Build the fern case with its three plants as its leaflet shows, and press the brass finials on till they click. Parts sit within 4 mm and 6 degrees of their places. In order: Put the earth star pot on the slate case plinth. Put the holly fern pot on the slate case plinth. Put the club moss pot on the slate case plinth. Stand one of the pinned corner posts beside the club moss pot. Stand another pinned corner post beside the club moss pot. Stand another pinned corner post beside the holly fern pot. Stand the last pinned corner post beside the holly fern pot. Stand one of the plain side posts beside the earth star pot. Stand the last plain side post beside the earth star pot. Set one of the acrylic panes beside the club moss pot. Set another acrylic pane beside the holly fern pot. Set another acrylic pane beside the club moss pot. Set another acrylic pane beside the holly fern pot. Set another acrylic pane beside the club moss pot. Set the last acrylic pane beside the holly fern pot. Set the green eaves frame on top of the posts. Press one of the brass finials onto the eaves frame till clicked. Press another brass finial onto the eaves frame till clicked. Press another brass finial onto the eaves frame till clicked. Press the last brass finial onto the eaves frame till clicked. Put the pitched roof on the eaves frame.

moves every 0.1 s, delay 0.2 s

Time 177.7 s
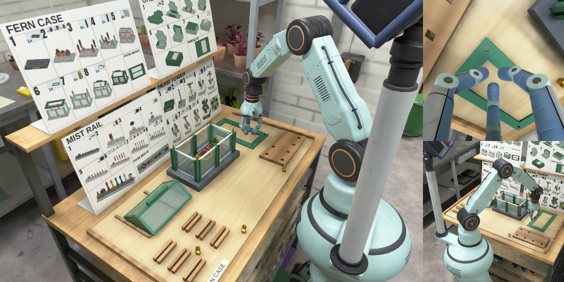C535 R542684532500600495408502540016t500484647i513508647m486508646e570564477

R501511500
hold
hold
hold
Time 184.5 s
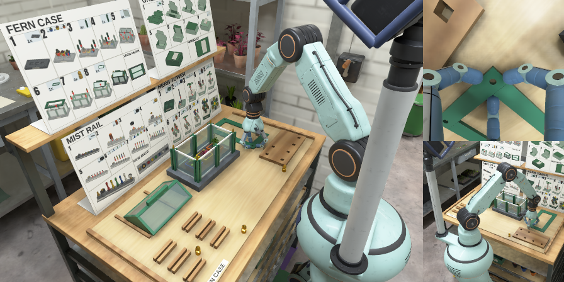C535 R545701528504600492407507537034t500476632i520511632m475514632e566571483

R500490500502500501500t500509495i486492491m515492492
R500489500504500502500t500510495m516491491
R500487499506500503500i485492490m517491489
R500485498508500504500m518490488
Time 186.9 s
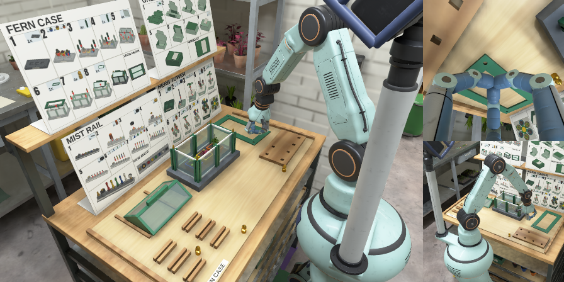C535 R545681529490598519408483536001t500492634i506504634m492504634e575554466

R503513514485502492500
R503516513487502494500
R502519511490501496500
R501520507494501497500t500499500
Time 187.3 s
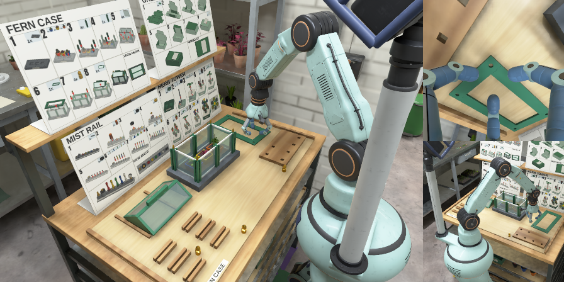C535 R547685533500600500408500540046t500469634i527515634m473516634e572562476

R500518503
R500511500
R500504500
hold
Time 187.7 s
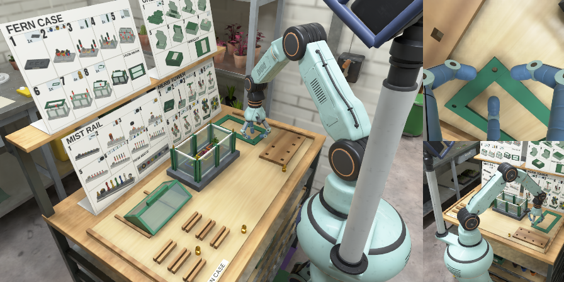C535 R547693536504599490409508541050t500467634i529516634m471517634e569571485

hold
R500506499501499501500
R500512498
R501514498
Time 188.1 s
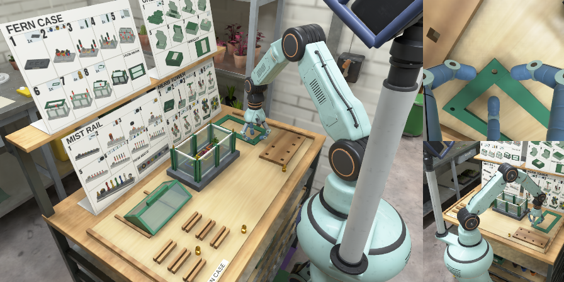C535 R547695536504600491409507541050t500467634i529516634m471517634e569572485

R501513499
hold
R500502500
Rt500505498i496498498m504497499
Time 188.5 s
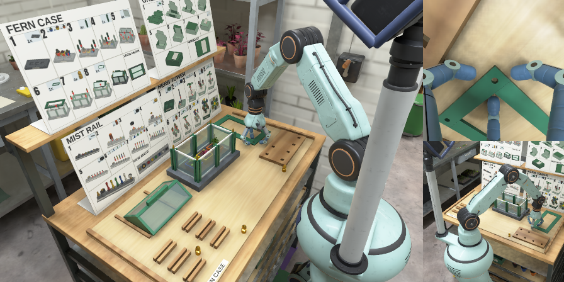C535 R547700536504600491409507540050t500467634i529516634m472517633e568574487

hold
Rt500504499i496498499
Ri496498500m500500499
Ri496498500m499500500
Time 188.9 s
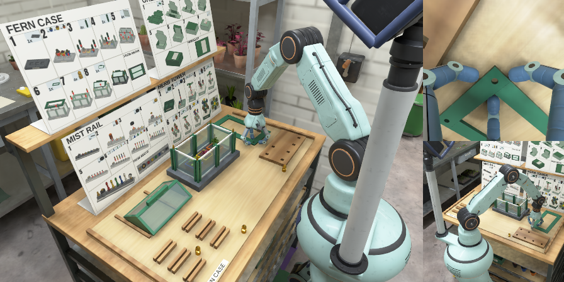C535 R547700535504600491409507541042t500472632i525514632m475515633e568574487

Rt500507500i496498500
Rt500505500i496498500
Rt500504500i496498500
Rt500498500i499500500m501500500
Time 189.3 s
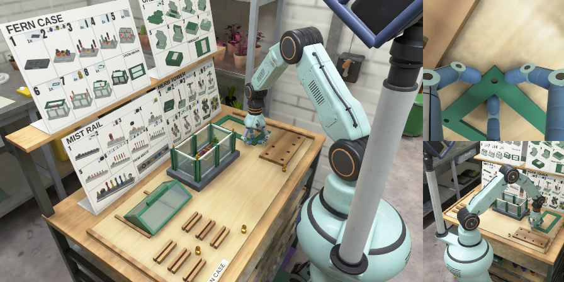C535 R547700535504600491409507541036t500477633i521512632m474515633e568574487

Rt500503498i494497497m507496497
Rt500506496i491495494m512494494
Rt500508495i489493492m513493493
Rt500509494i486492490m515492491
Rt500510494i485492490m516491491
Rt500511493i484491488m518490489
hold
Rt500512493i483491488
Rm519489488
Ri482490487
Rt500513492
Ri482490486m520489487
Ri481490486
Rt500514491m521488486
Ri480489485
R500497500m522488485
R499493500t500515491i480489484
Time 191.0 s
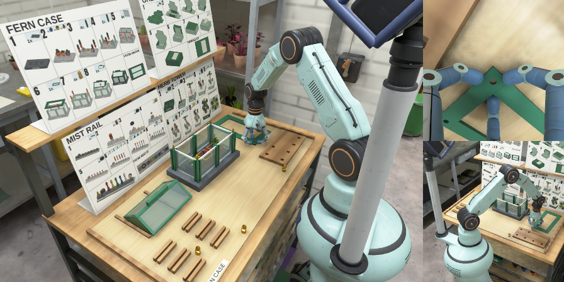C535 R547700535504600491409507541034t500477632i519511632m475514632e568574487

R499491500
R500492500
R500494500501500500500
R500495500503500501500
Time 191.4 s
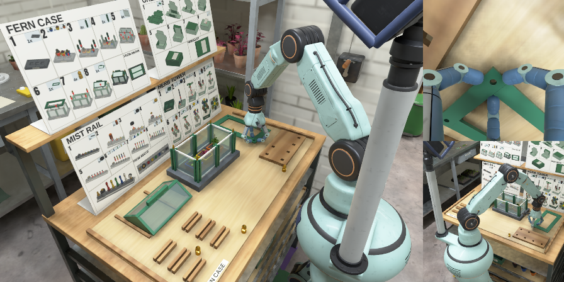C535 R547697535504600491409507541033t500477632i519511632m474515633e569573485

R500496499504500502500
R500495499505500502500
R500493499506500503500i480492486m523487483
R500492499508500504500
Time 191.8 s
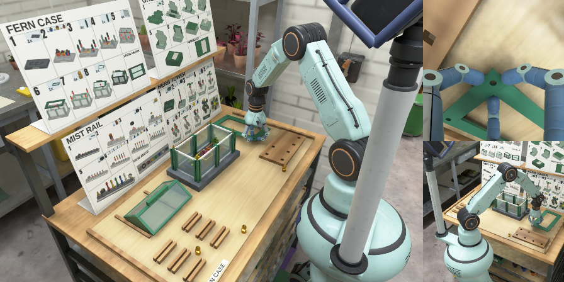C535 R547696535502600495409504541033t500478632i519509631m474515633e569571484

R501492499509500504500
R502491498509500504500t500512493m524486481
R501492498508500504500
R501492499508500503500
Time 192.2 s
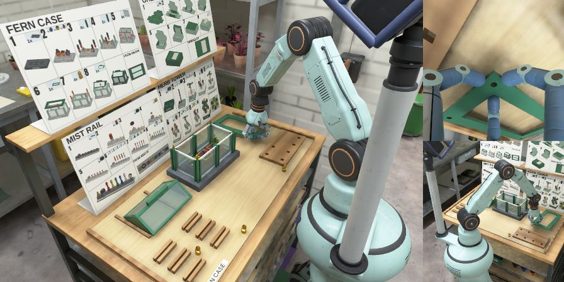C535 R547693535497600507409494541032t500479630i518510631m473516635e571565479

R500493500507500503500t500511495i481491487m525485480
R500494499506500503500
R500496499505500502500
R500497500504500501500
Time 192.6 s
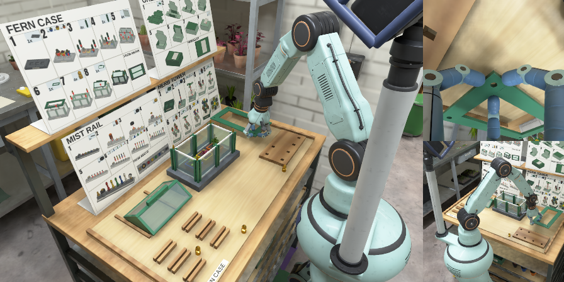C535 R547690535492598517409485540032t500479630i518510631m473516635e573561475

R500498500
R500498500501500501500i481492487m525485478
R500499500
hold
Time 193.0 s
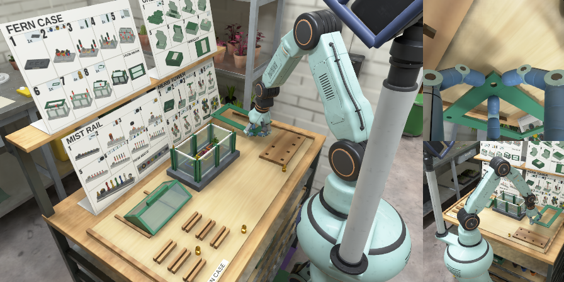C535 R547689535491597521410483539032t500479630i518510631m473515635e574559473

hold
R501498499t500510496i481493488
R502496499
R504492497500500500500
R506488495
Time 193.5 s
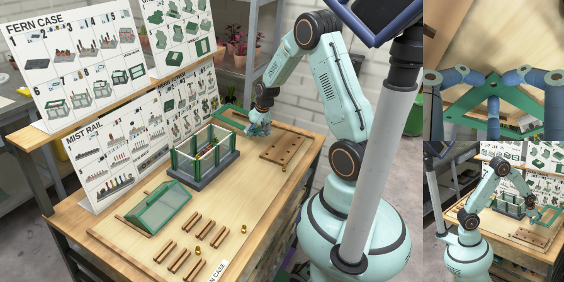C535 R547688535490597521410482539032t500479630i518510631m473515635e574559473

R507485494499500500500i481494488m526486477
R507483493
R506480494499499500500
R505478494499498500500
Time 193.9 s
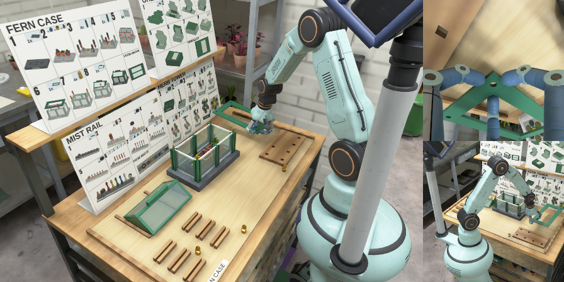C535 R550684533490598520410483539032t500479631i517510631m473515635e576556470

R505476494499497500500
R504476493499496500500
R503476493498493500500t500510496i481495489m526486476
R502476493498491500500
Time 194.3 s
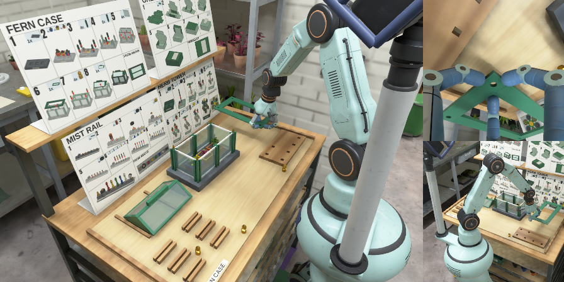C535 R552673530490598517408484536032t500479631i517510631m473515635e581549461

R501478493499490500500
R501480491500489500500
R500482490500487500500
R499484490500486500500
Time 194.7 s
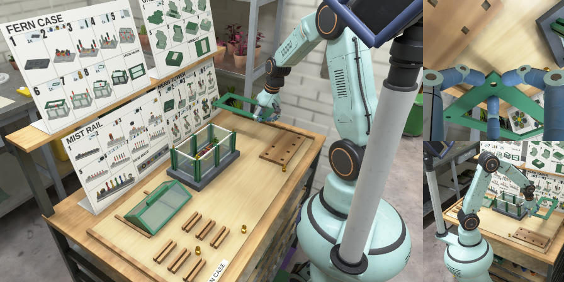C535 R553663527488598513404485524032t500479631i517510632m473515635e584546455

R498487490500485500500t500509497m527486475
R498490489500484500500
R497494489500483500500
R496497490500482501500
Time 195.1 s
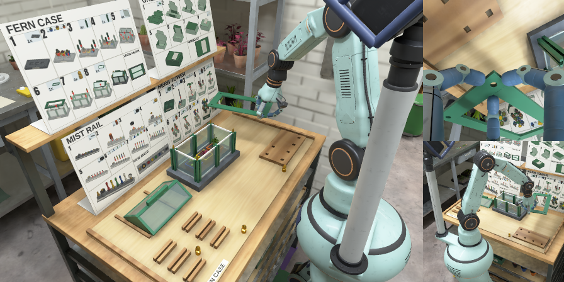C535 R553657522486599510401486503032t500479631i517510632m473515635e586543450

R495498490500482501500
R494498490500482500500
R491499491500482500500
R489500493500482501500t500508496i481496489m527485473
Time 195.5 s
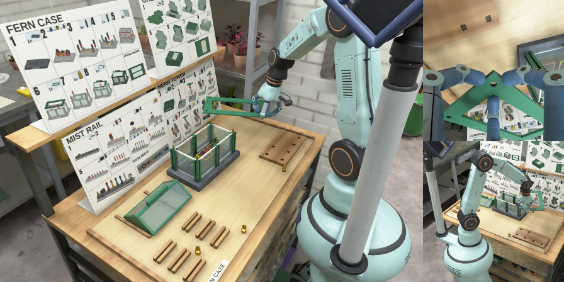C535 R551656517484599506404486476032t500479632i517510632m473515635e586543448

R488500495500481501500
R487500496500482501500
R484499496500482501500
R482499497500482501500
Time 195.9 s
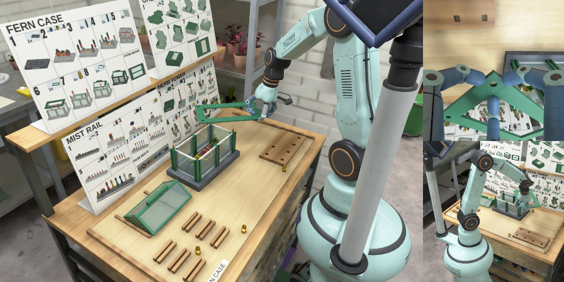C535 R547656515483599501413486453032t500479632i517510632m473515634e585543449

R481499497500482501500
R482500497500484501500
R480500497500484501500t500508497i482497490m527486474
R479500496500485501500
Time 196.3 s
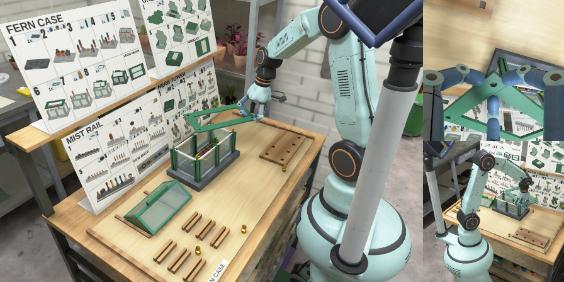C535 R538656513484599496431486429032t500479632i517510632m472515634e581545452

R480501496500487501500
R482502498500488501500
R483502499500489501500
R484502499500490501500
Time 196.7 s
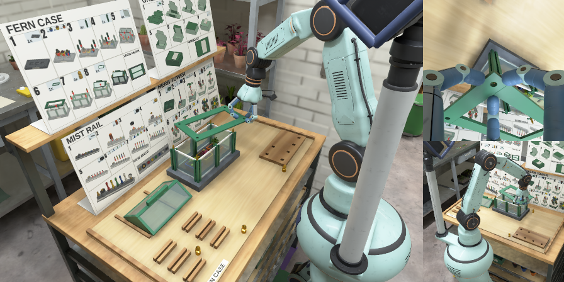C535 R531656511485599493446486417033t500479632i518511632m473515634e578547453

R486502499500492501500
R489502498500494501500
R492501499500496501500
R495500499500497501500
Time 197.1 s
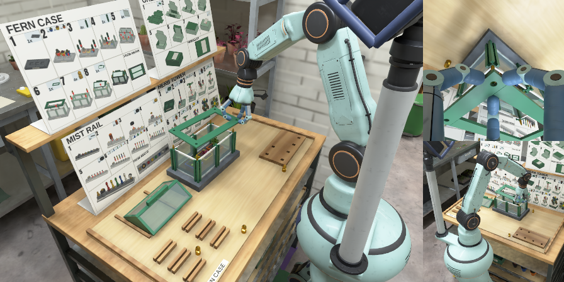C535 R523657511486599491460486409033t500479632i518511633m473515633e573549456

hold
hold
R500499500499500501500t500506499i481496488m526488477
hold
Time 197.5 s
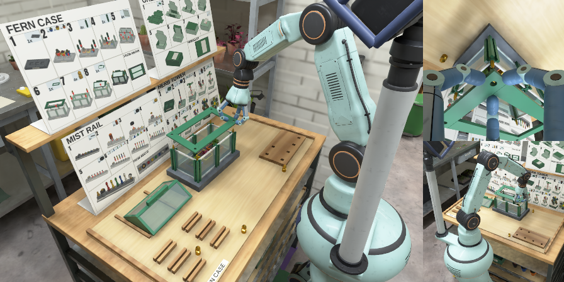C535 R521658510486599491464486408031t500480631i518511633m473514632e573550456

Rt499505500
R500500500
R500501500498500500500
R500503500496499500500
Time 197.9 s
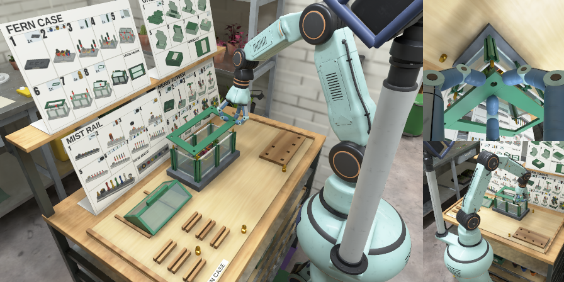C535 R521657510486599490464486408031t500480631i518511633m473514632e573550456

R500505500494498500500
R500505500493497500500
R500505500493497500500i480495487m527489477
R500505500494497500500
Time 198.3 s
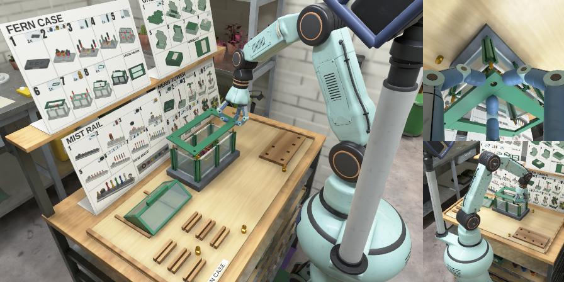C535 R521659510487598484465480408031t500480631i518511633m473513632e571552460

R499504500495498500500
R500502500496499500500
R500501500
hold
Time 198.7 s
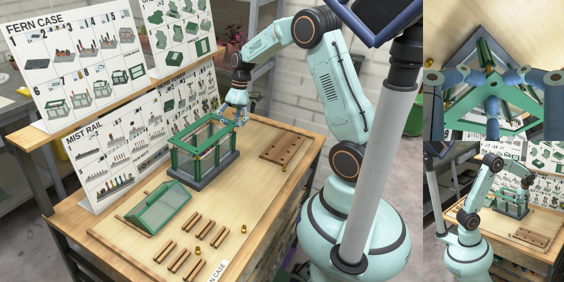C535 R521661510489596475469473409031t500480631i518511633m473513632e569555464

hold
R500504499
R500508500501499500500
R499510500
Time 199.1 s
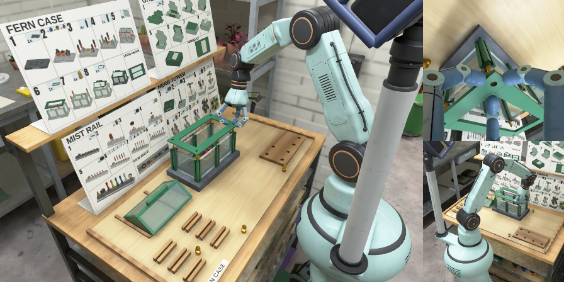C535 R521661510489596474469472409031t500480631i518511633m473513632e569555464

R499510500500500501500
R499510500t499504499i479495486m527490477
R499509500
R500508500
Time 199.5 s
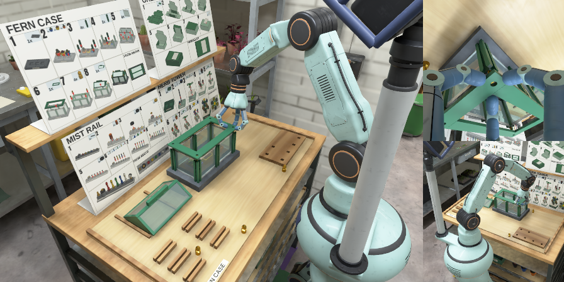C535 R521666510490596475469473409031t500480631i518511633m473513632e568557465

R500506500
R500503500
hold
hold
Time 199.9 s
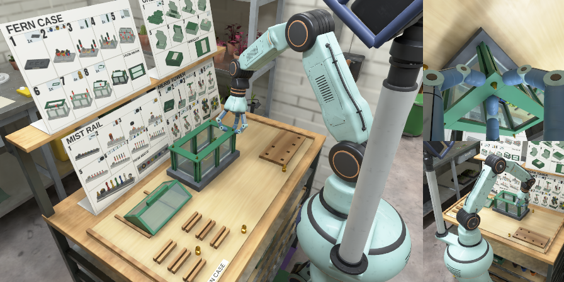C535 R520669510490596475469473409031t500480631i518511633m473513632e567558467

R500500500500500500500t500503500i483495489m522493485
Rt500501500i494498497m509497496
Rt500499500i501500500m499500500
Rt500497500i503502500m497502502
Rt500495500i505503500m495503504
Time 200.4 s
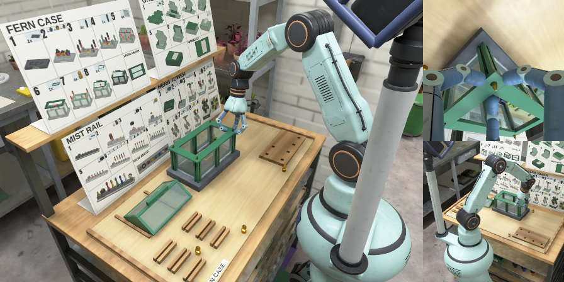C535 R520669510490596475469473409032t500479631i518511633m473514633e567558467

Rt500491501i509505500m496503504
Rm501501499
Rt500496501i504502499m504499496
Rm504499497
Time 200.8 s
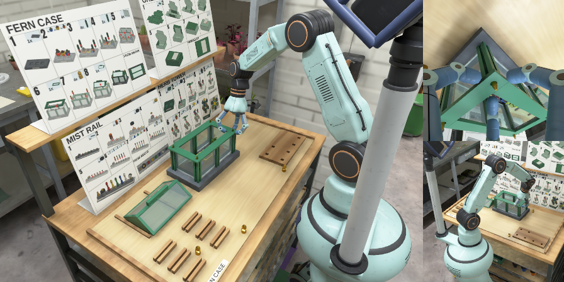C535 R520669510490596475469473409045t500472631i524515633m469516636e567558467

Rt500499501
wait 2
R501494500
R501487501
R500484501
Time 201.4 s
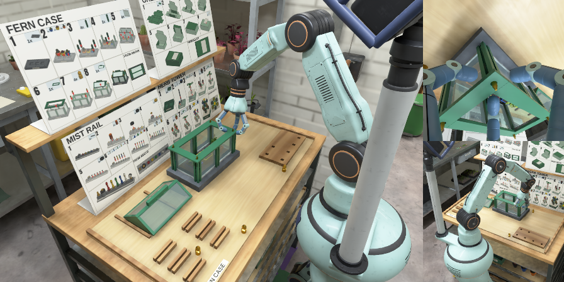C535 R520669510490596475469473409046t500469633i526516632m473515633e567558467

R500485501
R500491500
hold
hold
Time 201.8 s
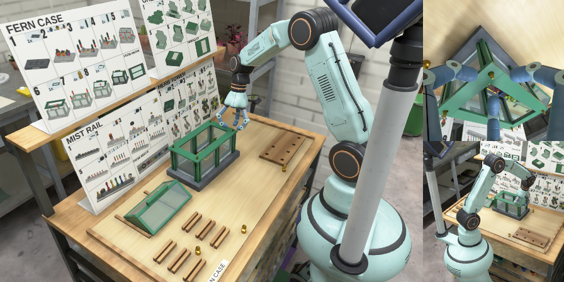C535 R521663510490596475469473409046t500469633i526516632m473515633e568556465

hold
Rt500498502i502500503m498501502
Rt500488509i511506510m489506509
Rt500472514i527515515m473516514
Rt500462511i535520511m465520511
Rt500467505i531518504m469518504
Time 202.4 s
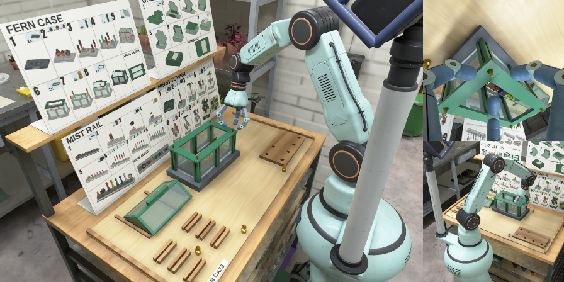C535 R521663510490596475469473409054t500465637i530518637m470517637e568556465

Rt500478499i519511499m481511499
Rt500489498
Rt500495499
hold
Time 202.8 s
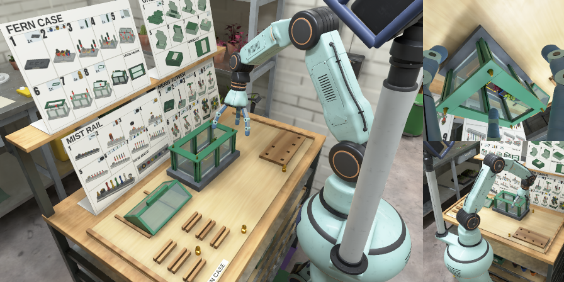C535 R521663510490596475469473409142t500421647i570541647m430540647e568556465

hold
R503492500
R507484499500501500500t500506500i495497500m506497500
R512486495501504499500t500512500i489494500m511494500
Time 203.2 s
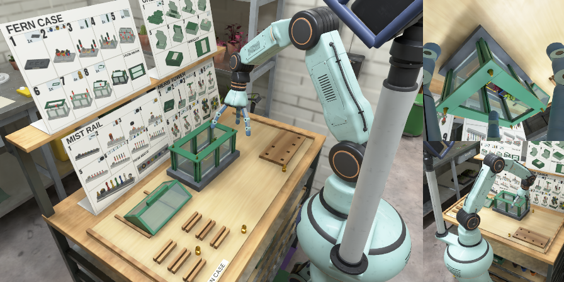C535 R521663510490596475469473409142t500418647i571541647m429541646e568556465

R518493491502508497500t500511500m510494500
R525499487503513496500t500509500i491495500m510494500
R531503484503516496500t500506500i491494500m510494500
R534505483504516496500t500505500i491494500m510494500
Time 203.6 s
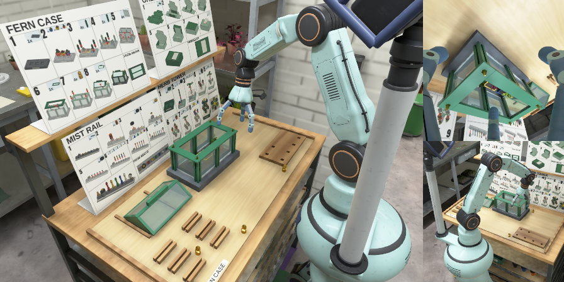C535 R526658508490597477463475410126t500429647i561536647m439535647e573551460

R535505483504516496500t500505500i491495500m510494500
R534505482504517495500t500507500i491495500m510494500
R535505482504517495500t500508500i490495500m510494500
R535505483504517495500t500508500i490494500m510494500
